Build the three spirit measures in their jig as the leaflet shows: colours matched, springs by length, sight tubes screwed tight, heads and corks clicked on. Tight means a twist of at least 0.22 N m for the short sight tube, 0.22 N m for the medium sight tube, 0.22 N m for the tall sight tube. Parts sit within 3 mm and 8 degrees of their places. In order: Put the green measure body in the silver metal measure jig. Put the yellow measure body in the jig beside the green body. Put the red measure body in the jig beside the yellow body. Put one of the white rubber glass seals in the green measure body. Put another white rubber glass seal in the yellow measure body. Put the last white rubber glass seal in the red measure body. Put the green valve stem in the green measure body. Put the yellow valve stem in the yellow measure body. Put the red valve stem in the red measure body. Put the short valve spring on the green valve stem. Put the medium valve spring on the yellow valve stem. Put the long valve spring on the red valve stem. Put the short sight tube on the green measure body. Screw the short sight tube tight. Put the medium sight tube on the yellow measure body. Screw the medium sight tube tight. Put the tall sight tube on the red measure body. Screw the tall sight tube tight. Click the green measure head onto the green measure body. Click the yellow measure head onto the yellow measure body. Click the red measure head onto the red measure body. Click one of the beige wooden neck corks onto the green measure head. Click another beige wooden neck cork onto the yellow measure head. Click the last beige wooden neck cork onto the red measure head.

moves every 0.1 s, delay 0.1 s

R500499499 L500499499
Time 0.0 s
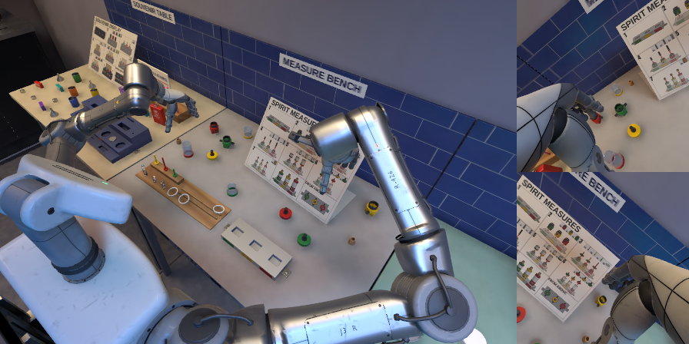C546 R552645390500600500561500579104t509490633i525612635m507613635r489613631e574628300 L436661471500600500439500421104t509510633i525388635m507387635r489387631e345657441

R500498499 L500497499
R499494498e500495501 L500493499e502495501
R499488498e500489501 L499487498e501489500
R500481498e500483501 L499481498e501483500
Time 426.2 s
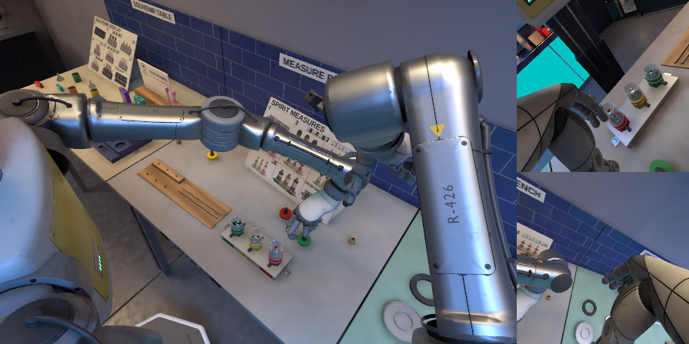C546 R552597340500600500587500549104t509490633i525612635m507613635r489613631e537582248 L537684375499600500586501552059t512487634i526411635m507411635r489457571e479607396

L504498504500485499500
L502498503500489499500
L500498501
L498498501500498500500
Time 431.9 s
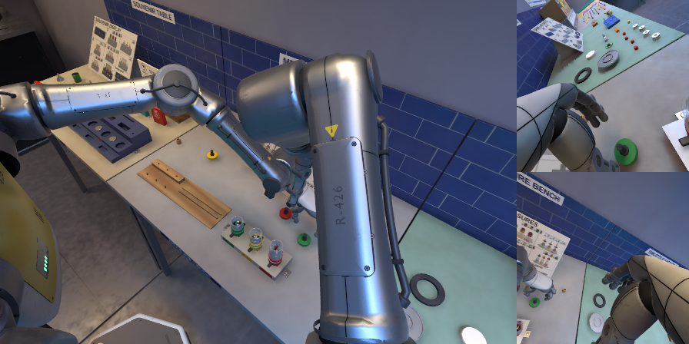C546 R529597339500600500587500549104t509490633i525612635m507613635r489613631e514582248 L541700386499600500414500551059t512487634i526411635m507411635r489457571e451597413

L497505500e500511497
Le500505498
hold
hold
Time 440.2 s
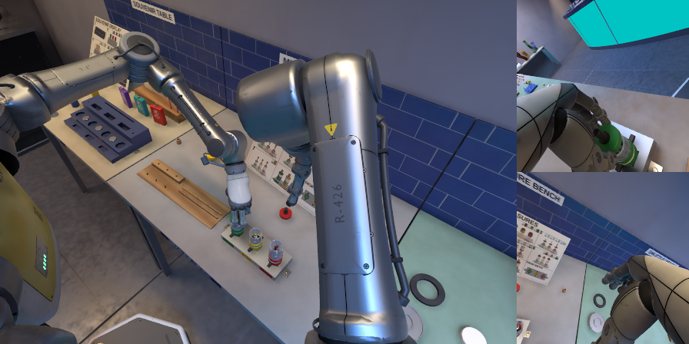C546 R529597340500600500587500549104t509490633i525612635m507613635r489613631e514581248 L487694392499600499475501597036t514476634i526424635m506424635r489453560e420593451

Lt501468490
Lt501468490
L498500500501500497500t501468490
L498500500503500493500t501468490
L497501499504500491500t501468490
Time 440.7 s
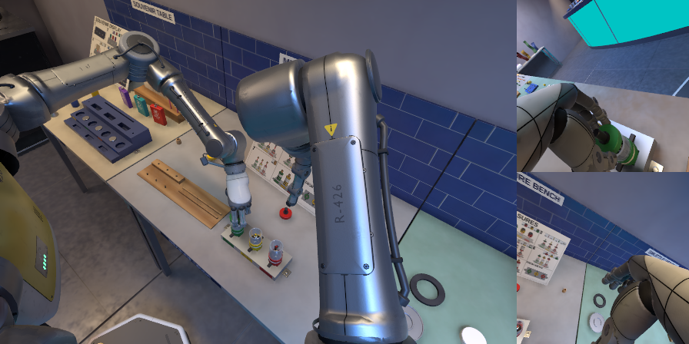C546 R529597340500600500587500549104t509490633i525612635m507613635r489613631e514581248 L486694393502600500475501597036t514476634i526424635m506424635r489453560e420593451

L496501499503500490500t501468490e501487499
L496502499502500492500t501468490
L498502499t501468490
L498502499t501468490
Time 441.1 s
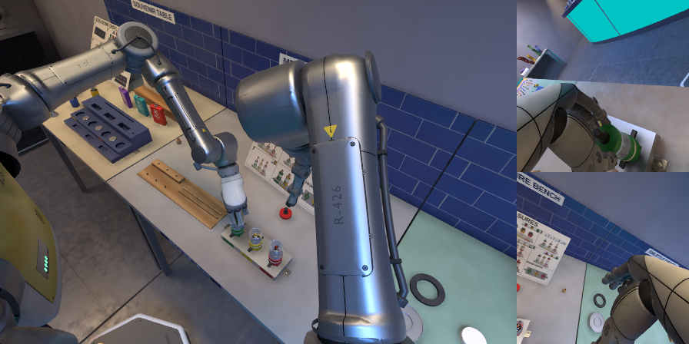C546 R529597340500600500587500549104t509490633i525612635m507613635r489613631e514582248 L486695393514599504475500597036t514476634i526424635m506424635r489453560e420587451

L496502499t500468490
L496501499499500502500t500468490
L499501500499500505500t500468490
L501502500498500508500t500468490
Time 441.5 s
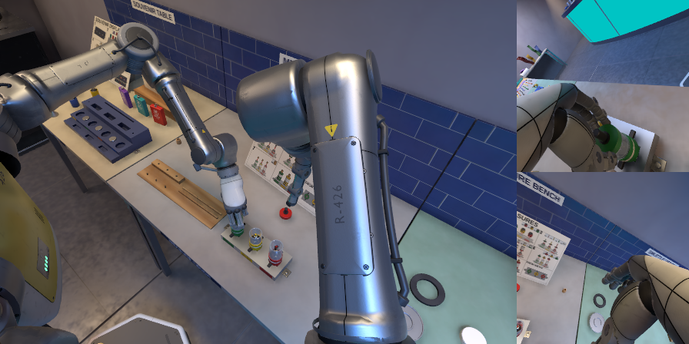C546 R529597340500600500587500549104t509490633i525612635m507613635r489613631e514582248 L486696392512599503475500597036t514476634i526424635m506424635r489453560e420587451

L503500500497500509500t500468490
L502499500497500508500t500468489i497517495m500515494
Lt500468490
Lt500468490
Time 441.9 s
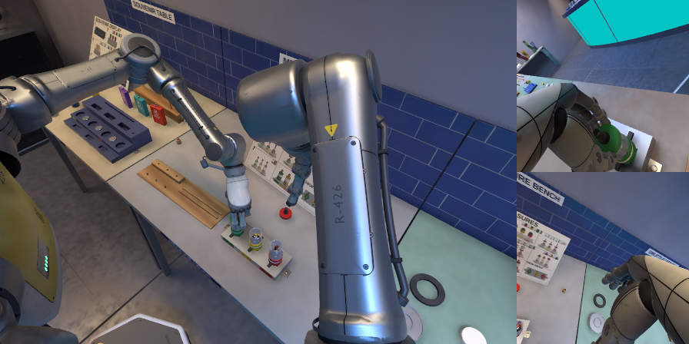C546 R529597340500600500587500549104t509490633i525612635m507613635r489613631e514582248 L486697392501600500475501597036t514476634i526424635m506424635r489453560e420594451

Lt500468490
Lt500468490
L499501500t500468490
L499505500t500468490
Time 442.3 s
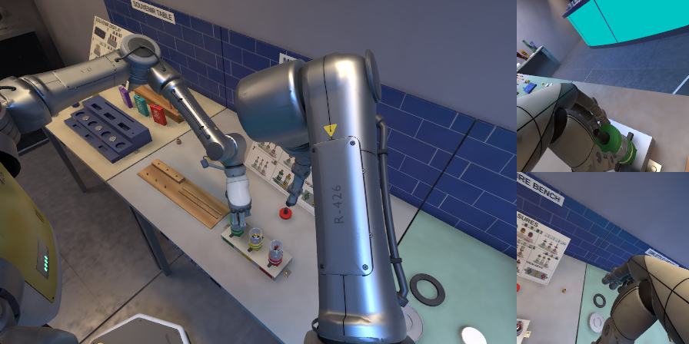C546 R529597340500600500587500549104t509490633i525612635m507613635r489613631e514582248 L486697392500600500475501597036t514476634i525424635m506424635r489453560e420595451

L499506500t500468490
Lt500468490
Lt500468490
Lt499468490
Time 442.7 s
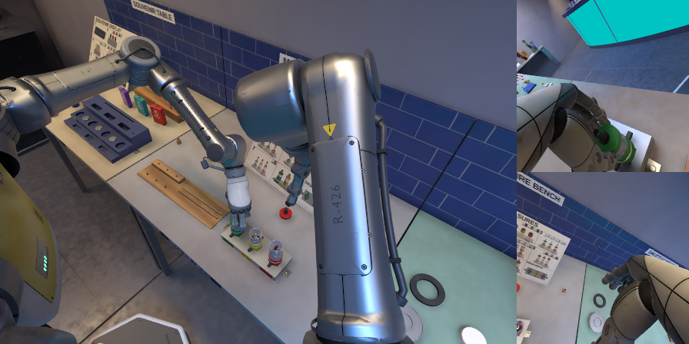C546 R528597340500600500587500549104t509490633i525612635m507613635r489613631e514582248 L486698392501600500475500597036t514476634i525424635m506425634r489453560e420596451

Lt499468490
L499501500t499468490
L499499500t499468490m500514496
L499497500t499468490
L499496500t499468490m500514495
L499495500t499468490
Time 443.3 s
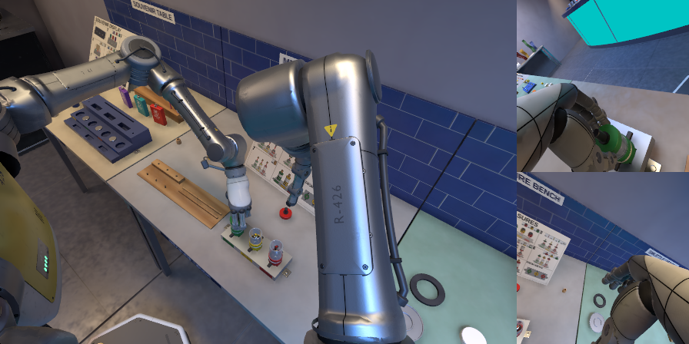C546 R529597340500600500587500549104t509490633i525612635m507613635r489613631e514582248 L486697392500600500475500597036t514476634i525424635m507424635r489453560e420596451

Lt499468490
L498498499t499468490
Lt499468490
Lt499468490
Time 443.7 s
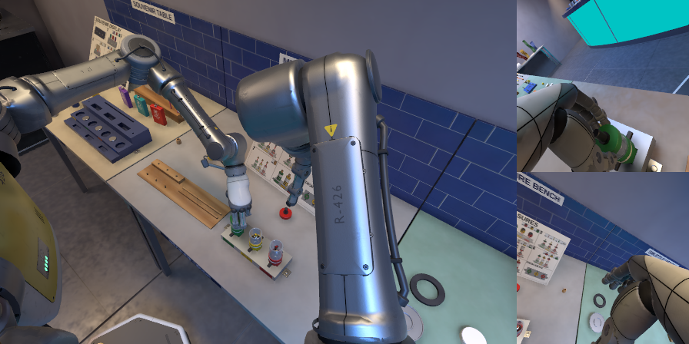C546 R529597340500600500587500549104t509490633i525612635m507613635r489613631e514582248 L487696392500600500475500597036t514476634i525424635m507425635r489453560e420595451

Lt499468490
L498500500t499468490
L498502500t499468490
L498502500t498468490
L499501499t498468490
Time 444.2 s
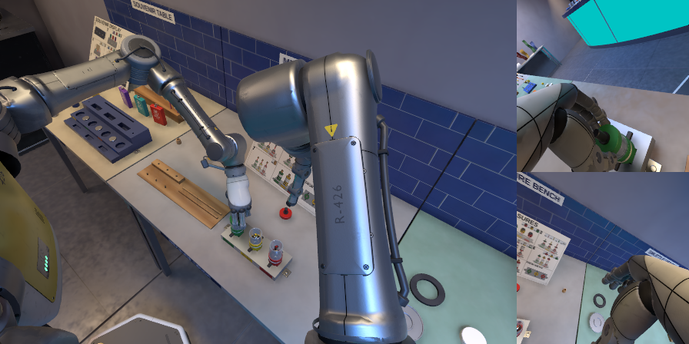C546 R529597340500600500587500549104t509490633i525612635m507613635r489613631e514582248 L486697392500600500475500597036t514476634i525424635m507425635r489453560e420595451

Lt498468490
Lt498468490
Lt498468490
Lt498483496i499508498m500507498
Lt500499500i500501500m500501500
Lt500501500i500499500m500499500
hold
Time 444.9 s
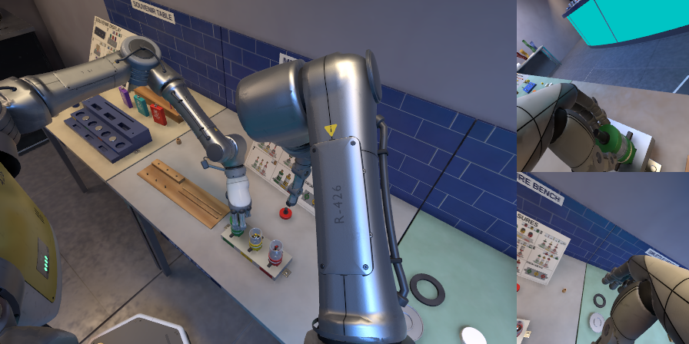C546 R529597340500600500587500549104t509490633i525612635m507613635r489613631e514582248 L486697392500600500475500597037t514477634i525423635m507424635r489453560e420596451

Lt500500499i500499500m500499500
Li500499500m500499500
Lt499504500i500495500m500495500
Lt499507500i500491500m500491500r500502505
Lt499509500i500490500m500490500
Lt499505500i500494500r500501506
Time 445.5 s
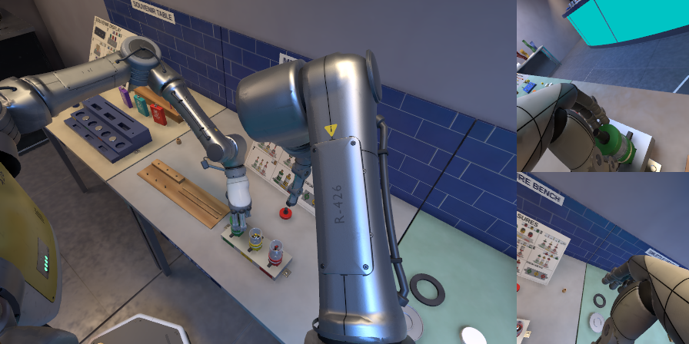C546 R529597340500600500587500549104t509490633i525612635m507613635r489613631e514582248 L486698392500600500475501597049t513483634i526417635m507418635r489454561e420596451

Li500498500r500501506
hold
L499493500r500501504
L499482500r500501502e500487501
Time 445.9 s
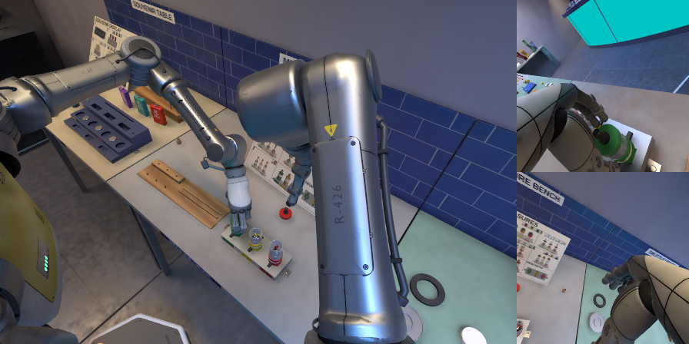C546 R529597340500600500587500549104t509490633i525612635m507613635r489613631e514582248 L486698392500600500475501597060t512488634i526411635m507411635r489456569e420596451

L498470501t500499500
L497462502
L494466513500496500500
L488480533500489500500e474483515
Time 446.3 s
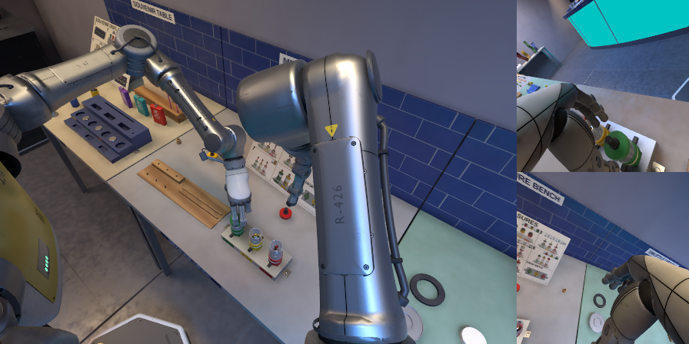C546 R529597340500600500587500549104t509490633i525612635m507613635r489613631e514582248 L486687393501600500475500597060t512487634i526411635m507411635r489457571e418588452

L482495549500484501500e468491518
L480503555500483500500e465496518
L480508555500483500500e466502516
L480508555500483500500e467503514
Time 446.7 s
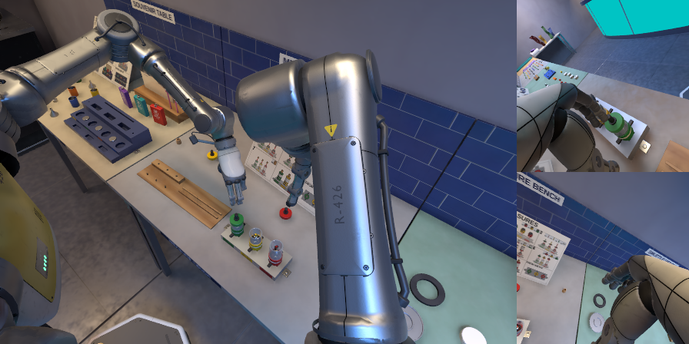C546 R529597340500600500587500549104t509490633i525612635m507613635r489613631e514582248 L481683410501600500457500590059t512487634i526411635m507411635r489457571e405582459

L481507554500483500500e468503512
L481506554500483500500
L481507553500483501500
L481507554501483501500
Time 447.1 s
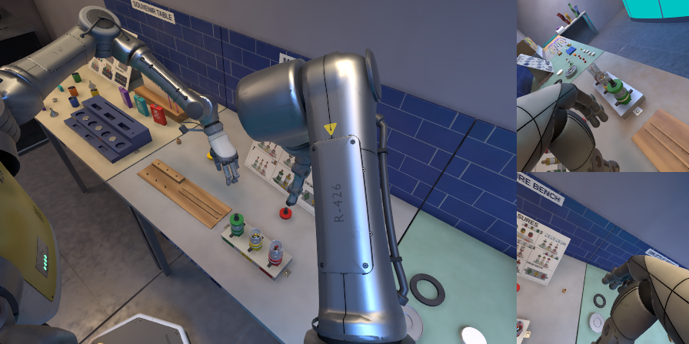C546 R529597340500600500587500549104t509490633i525612635m507613635r489613631e514582248 L474686433501600499437501577059t512487634i526411635m507411635r489457571e391582465

L481506553501484500500e477504505
L481506553500483500500e480504504
L481506553500483500500
L481507554501483500500
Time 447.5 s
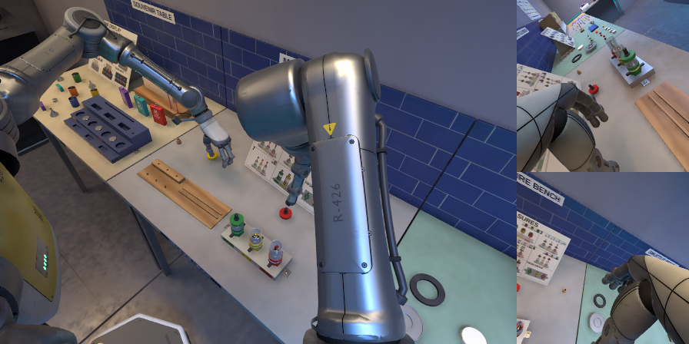C546 R529597340500600500587500549104t509490633i525612635m507613635r489613631e514582248 L466689455500600499420501560059t512487634i526411635m507411635r489457571e379584468

L481507554501483500500
L481506553501483500500e489510502
L483511547500485500500e495513501
L487520537501488500500
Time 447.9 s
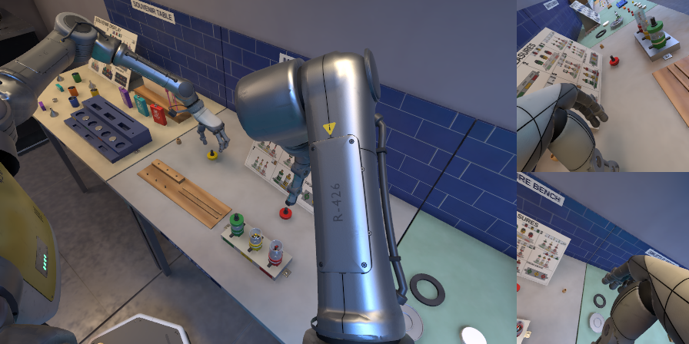C546 R528597340500600500587500549104t509490633i525612635m507613635r489613631e514582248 L459692478500600499408500539059t512487634i526411635m507411635r489457571e371588469

L492527522501493500500
L496527509501497500500
L499520500
hold
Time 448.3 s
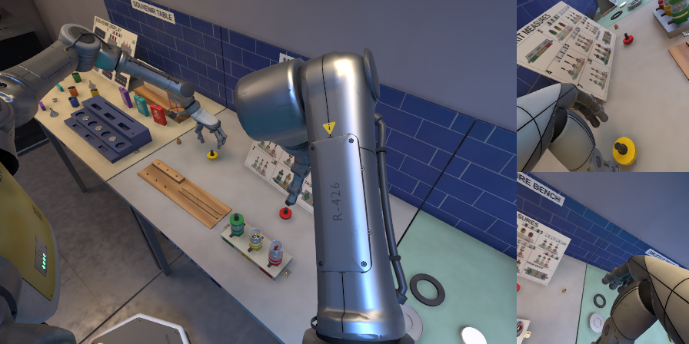C546 R528597340500600500587500549104t509490633i525612635m507613635r489613631e514582248 L455702489500600499404500528059t512487634i526411635m507411635r489457571e371596469

hold
hold
hold
L500499499
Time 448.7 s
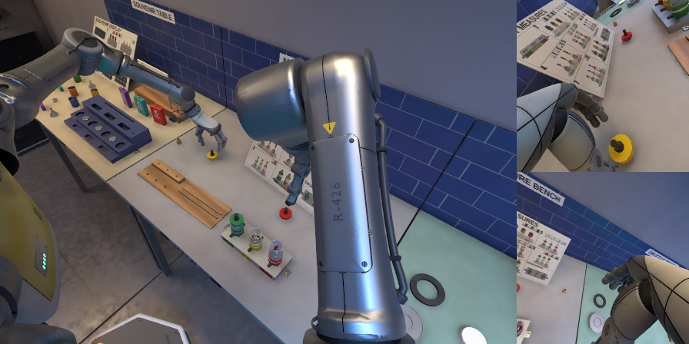C546 R528597340500600500587500549104t509490633i525612635m507613635r489613631e514581248 L455705489500600499404500528059t512487634i526411635m507411635r489457571e372598469

L500501499
L500507498
L500515498
L499520498
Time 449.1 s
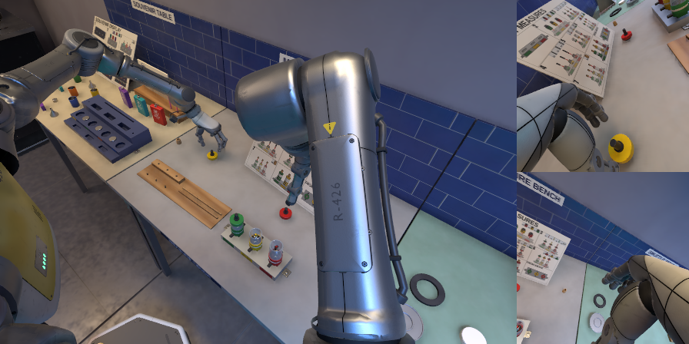C546 R529597340500600500587500549104t509490633i525612635m507613635r489613631e514581248 L455706489500600500404500528059t512487634i526411635m507411635r489457571e372599469

L499521499e510519497
L499519499
L500515498
L500508498
